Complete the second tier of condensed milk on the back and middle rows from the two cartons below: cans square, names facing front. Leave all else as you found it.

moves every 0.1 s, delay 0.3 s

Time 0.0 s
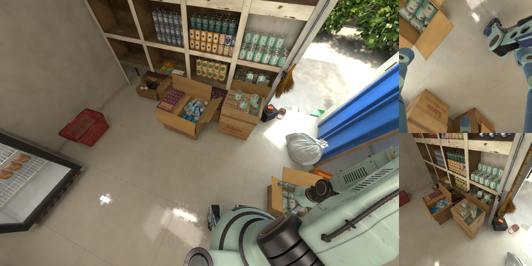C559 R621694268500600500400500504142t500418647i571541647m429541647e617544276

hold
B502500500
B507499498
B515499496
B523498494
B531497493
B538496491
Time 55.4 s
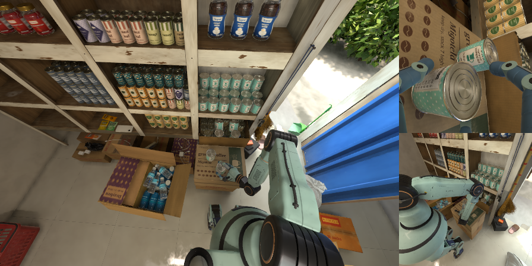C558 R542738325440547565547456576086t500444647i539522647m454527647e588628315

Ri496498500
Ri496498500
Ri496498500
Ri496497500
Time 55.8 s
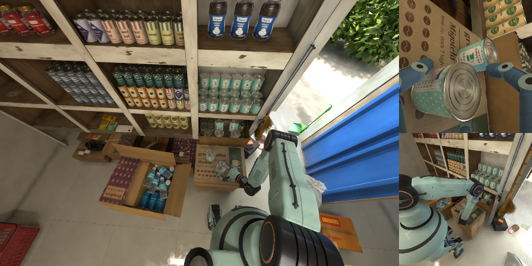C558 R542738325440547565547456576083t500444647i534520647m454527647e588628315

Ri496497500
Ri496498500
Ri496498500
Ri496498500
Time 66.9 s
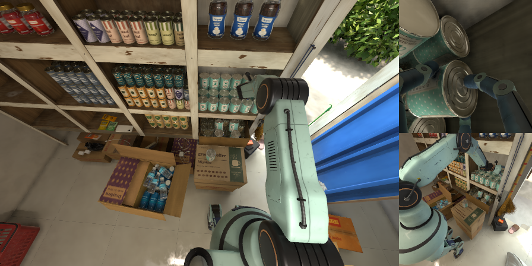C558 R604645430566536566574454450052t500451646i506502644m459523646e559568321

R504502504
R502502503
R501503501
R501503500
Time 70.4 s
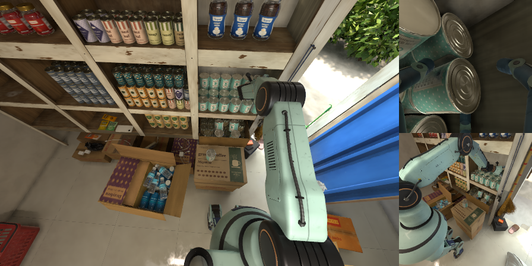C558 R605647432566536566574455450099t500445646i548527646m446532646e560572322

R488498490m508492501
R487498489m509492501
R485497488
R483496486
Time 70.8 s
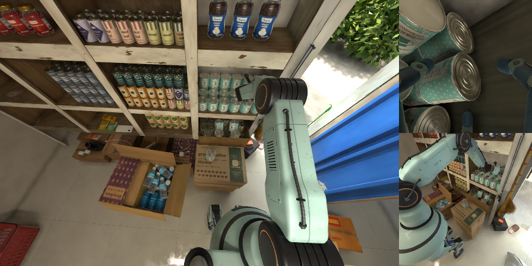C558 R602646429566536566574454450102t500445646i548527646m443536645e558568321

R481496485i496498500m503497500
R479496484t500499500i501501500m500499500
R477496483
R476497481
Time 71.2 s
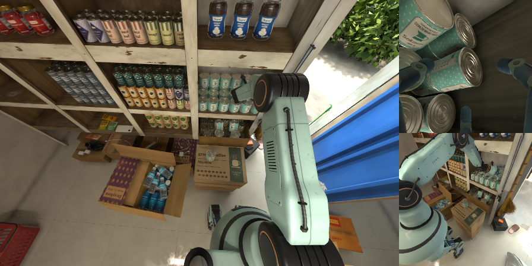C558 R595645423566536566574454451094t500445646i548527646m452529646e555563319

R475498479499500500500t500499500m499501500
R475498478499499501500
R474499475498499501500i501501500m499501500
R475500474498499501500
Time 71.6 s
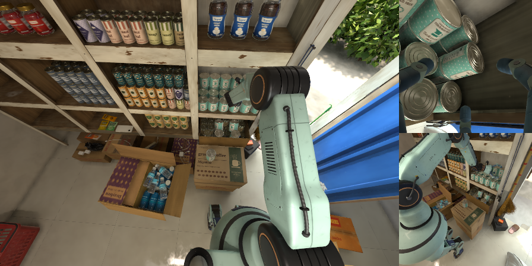C558 R585643416566536566574454451095t500444646i548528646m452527646e550557316

R480501479498499501500
R491501490
R498501498
hold
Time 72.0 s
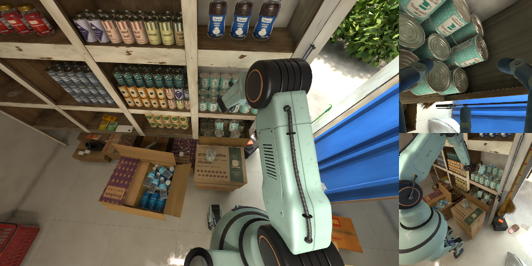C558 R574643405564538566576454453096t500444646i549528646m451528646e544550312

hold
R489502487499498501500t500499500m499500500
R479504474498497502500i501500500m499501500
R475506469498497502500t500499500
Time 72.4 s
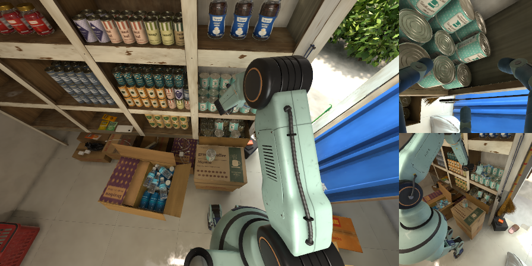C558 R572643402564539566576454454097t500444646i549529646m451528646e543549310

R475510470498497502500
R477515471497497501500
R478519471497497501500t500499500i501501500m499500500
R478523472498497502500
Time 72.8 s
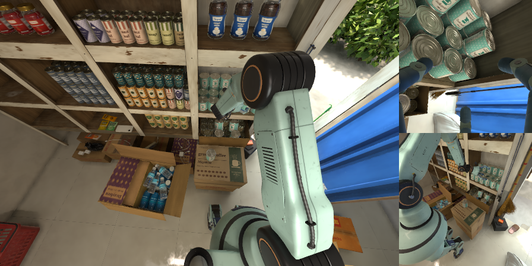C558 R564645394560542568579455458098t500443646i549529646m451529646e539545307

R478526472498497502500
R479527473498497501500
R480527474498497501500
R479529473498497501500
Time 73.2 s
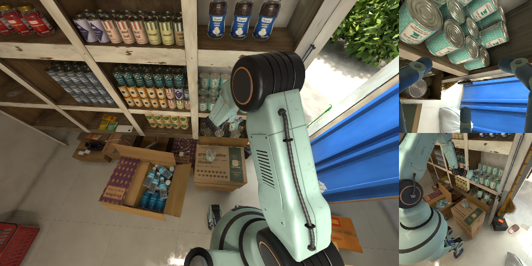C558 R554653381556545569582456463099t500442646i550529646m450529646e533545306

R479529473498497501500
R479529472498497501500
R479528473498497501500
R479528474499497501500
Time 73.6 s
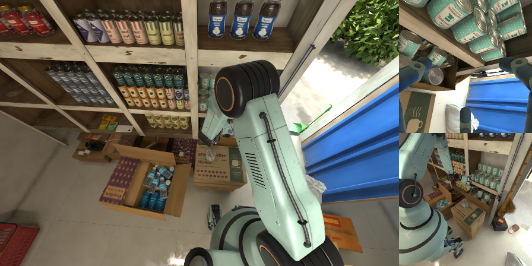C558 R545665369552548571584456468100t500442646i550529646m450529646e525551307

R480529474499497501500
R481531476498497501500
R482533479499497501500
R484535482
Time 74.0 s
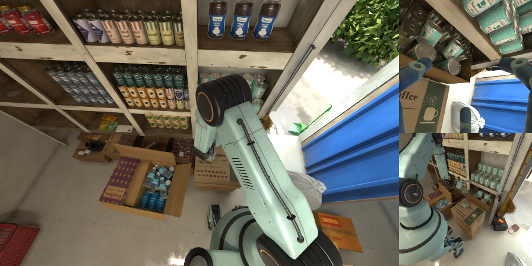C558 R536677357548550572586456473100t500442646i550529646m450529646e515560307

R486537485500499500500
R488540488501499499500
R490542490
R492543492501499500500
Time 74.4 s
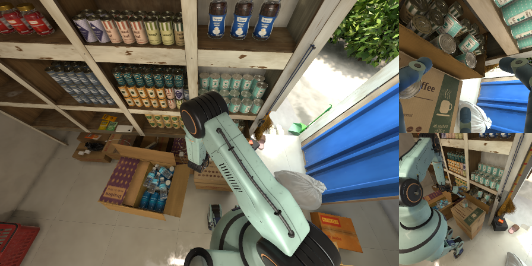C558 R528692348545551573587457476100t500442646i550529646m450529646e505573307

R492541494502499499500
R493537496502500499500
R495533498
R498529501
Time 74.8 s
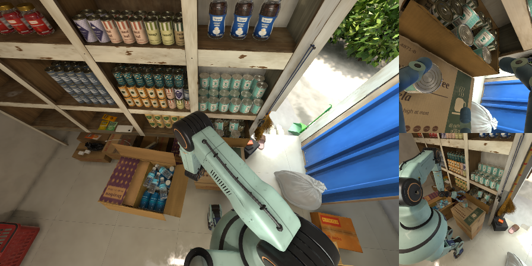C558 R524709344545550574587456476100t500442646i550529646m450529646e498592306

R501525503501499500500
R503520506
R504516508
R505515509
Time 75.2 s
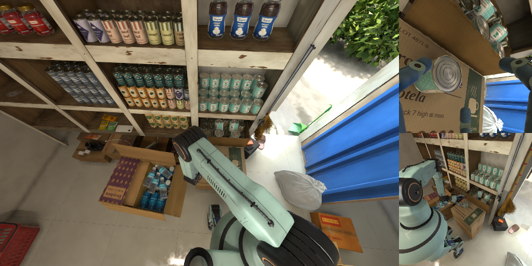C558 R521724343546547575586456475100t500442646i550529646m450529646e495608304

R506514509
R506512509
R505511508
R504509506
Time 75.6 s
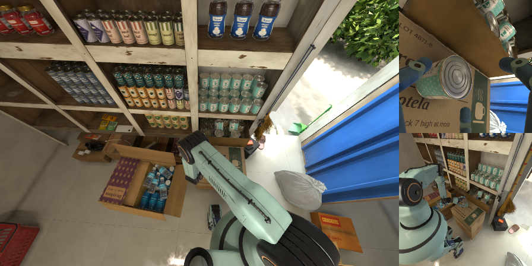C558 R523732346546547576586456475100t500442646i550529646m450529646e498616305

R503507505
R501505504
R501504502
hold
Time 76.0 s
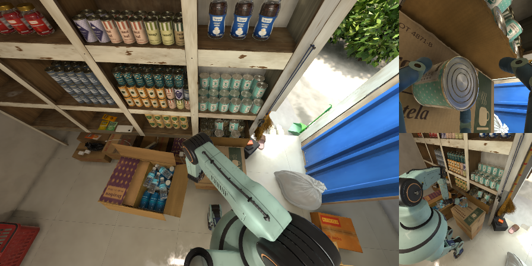C558 R525737350546547576586456475100t500442646i550529646m450529646e502621306

hold
Rt500506500i495497500m505497500
hold
Ri495497500m505497500
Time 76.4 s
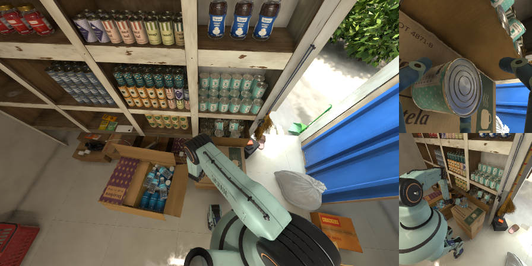C558 R526739351545547576586456476100t500442646i550529646m450529646e503623306

Ri495497500m505497500
Ri495497500m505497500
Rt500503500i495497500m505498500
Rt500505500i496497500m504498500
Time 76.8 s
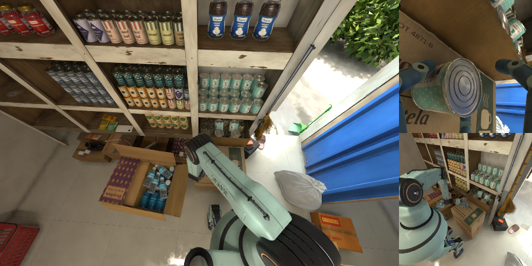C558 R526739351545547576586456476089t500447646i545526646m455526646e503623306

Rt500500501i496497500m500500501
Rt500499500i496497500
Ri496498500
Ri496498500m500500499
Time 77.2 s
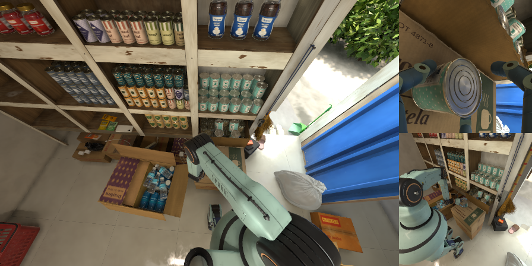C558 R526739351545547576586456476081t500448647i540523646m459524646e503623306

Ri496498500
Ri496498500
Ri496498500
Ri496498500
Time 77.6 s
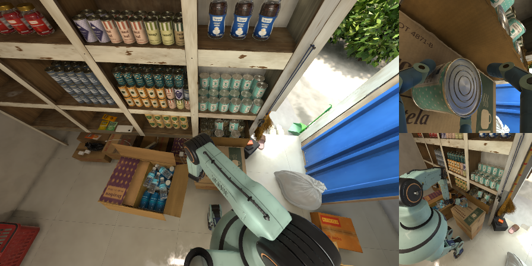C558 R526738351545547576586456476079t500447647i535520646m458525647e503623306

Ri496498500
Ri496498500
Ri496498500
Ri496498500
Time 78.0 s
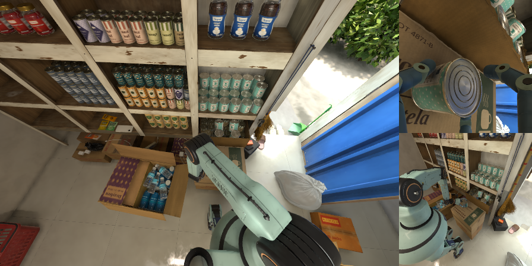C558 R526738351545547576586456476075t500447647i531518646m458525646e503623306

Ri496498500
Ri496498500
Ri496498500
Ri496498500
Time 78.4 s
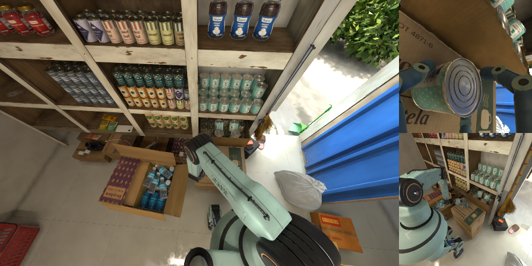C558 R526738351545547576586456476072t500447647i526515646m458525646e503623306

Ri496498500
Ri496497500
hold
Ri496497500
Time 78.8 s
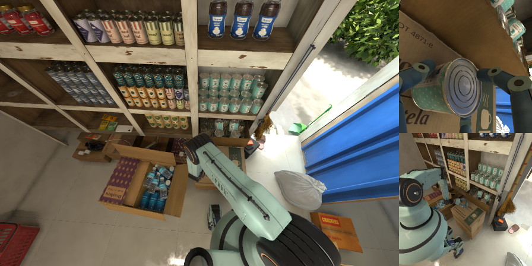C558 R526738351545547576586456476069t500447647i521513646m458525646e503623306

Ri496498500
Ri496498500
Ri496498500
Ri496498500
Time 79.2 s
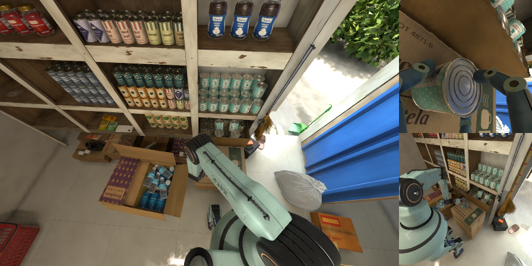C558 R526738351545547576586456476065t500447647i517510646m458525646e503623306

Rt500501500i499500500m501499500
Rt500512499i488493493m514492498
Rt500522496i478487484m527484493
Rt500529494i471483477m534480488
Ri472484478
Ri473484479
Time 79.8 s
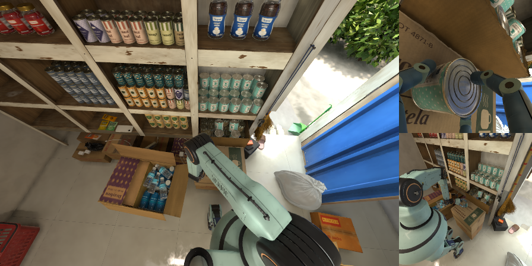C558 R526738351545547576586456476060t500449647i513508646m459524646e503623306

hold
Rm532479488
hold
hold
R500500501i474485480
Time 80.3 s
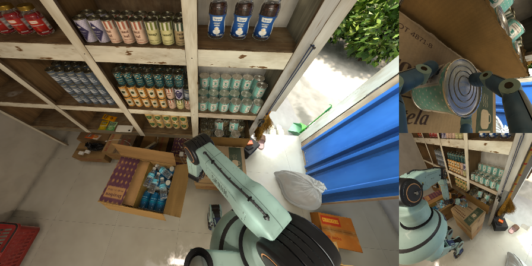C558 R526738351545546576586456475056t500451646i512507645m461524646e503623306

R500499501
R500497501
R500496500
R500494500i475486482
R500492500
R500491500
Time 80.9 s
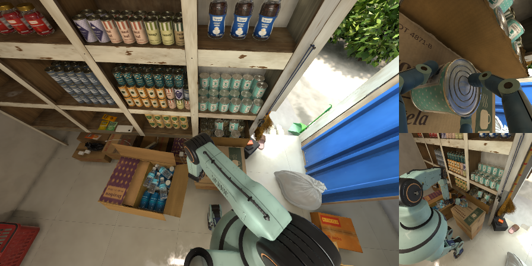C558 R526738351545546576586456476055t500451646i510506645m461524646e503622306

R500490500i477487483
R500491499
R499492499
R499493500
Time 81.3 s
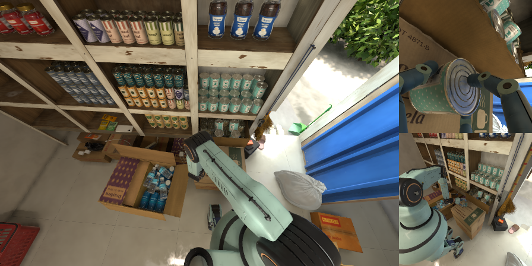C558 R526735351545547576586456476055t500451646i510506645m461523646e503619307

R500494500i478487483m532478487
hold
R500497500
hold
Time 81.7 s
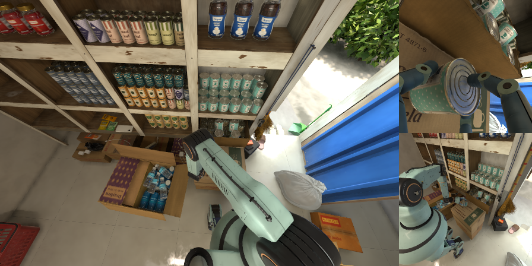C558 R526732351545547576586456476055t500451646i510506645m461523646e502616308

hold
Ri478488484
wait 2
R500496500
R499493500
R499487499
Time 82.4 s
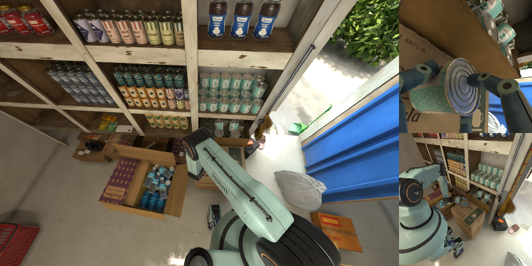C558 R526731351545547576586456476055t500451646i510506645m461523646e502615308

R500482499t500527494i479488485m532478487
R501475500
R502471501500501500500
R503466503
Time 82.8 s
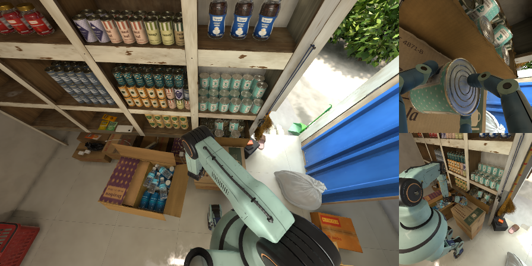C558 R526727351545547576586456476055t500451646i509506645m461523646e502612308

R505464505501502499500
R508463508502502499500
R509464510502502499500
R511463511502503498500i480489486m532477487
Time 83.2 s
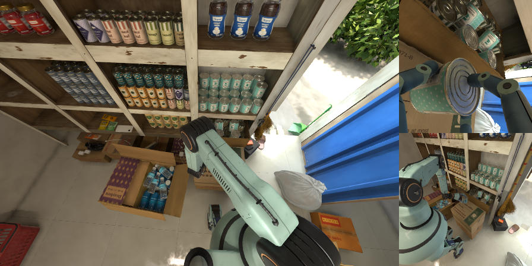C558 R527714352546547576586456475055t500451646i510506645m461523646e502600309

R512465511502504498500
R512464512503504499500
R512464512502503499500
R512464512502503499500
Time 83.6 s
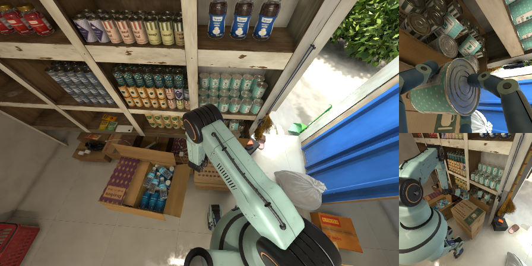C558 R531699356549544575584455471055t500451646i510506645m460523646e506586311

R512465513503503498500
R513465514503503498500
R513465515502503499500
R513467516501503499500i481489487m531476486
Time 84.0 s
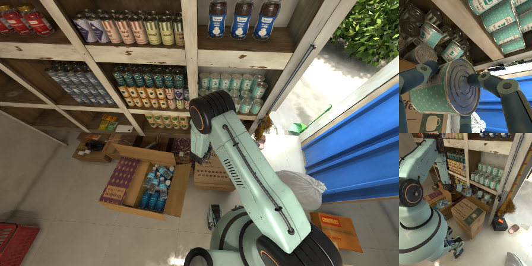C558 R536683361553541574583455466055t500451646i510506645m460523646e511573311

R513468518501504499500
R513469520501503500500
R514469521501503500500
R515469523501503499500
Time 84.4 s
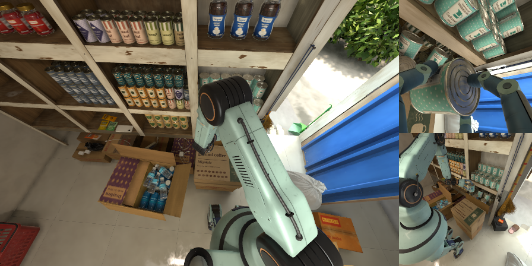C558 R542669368557538572580454461055t500450646i509506644m460523646e518561309

R515471523501503499500i482490488
R514472523501503500500
R513473521
R508483513500501500500
